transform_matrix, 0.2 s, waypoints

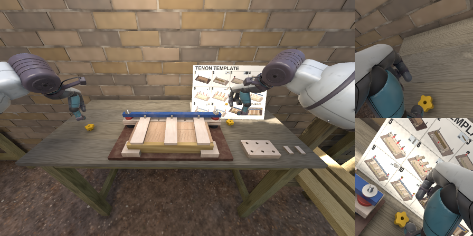R 793 -193 109, 0 0 -100, 96 27 0, 35, tips 23 20 139, 23 96 141, 9 54 93. L 653 530 99, 0 0 -100, -78 -63 0, 35, tips 23 -20 140, 23 -96 141, 9 -54 93. Camera 263 13 426, 79 12 -60, 15 -99 0
right matrix: -0.274 0.962 -0.003 0.793 0.962 0.274 -0.002 -0.193 -0.001 -0.003 -1.000 0.109; gripper: 0.035; thumb: 0.023 0.020 0.139; index: 0.023 0.096 0.141; middle: 0.009 0.054 0.093
left matrix: 0.628 -0.778 -0.001 0.653 -0.778 -0.628 -0.002 0.530 0.001 0.002 -1.000 0.099; gripper: 0.035; thumb: 0.023 -0.020 0.140; index: 0.023 -0.096 0.141; middle: 0.009 -0.054 0.093

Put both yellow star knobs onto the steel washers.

right matrix: -0.274 0.962 -0.002 0.793 0.962 0.274 -0.001 -0.194 -0.001 -0.002 -1.000 0.108; thumb: 0.022 0.020 0.140; middle: 0.009 0.054 0.092
left matrix: 0.627 -0.779 -0.001 0.652 -0.779 -0.627 0.000 0.533 -0.001 0.001 -1.000 0.097; thumb: 0.022 -0.021 0.140; index: 0.023 -0.096 0.142; middle: 0.009 -0.054 0.092
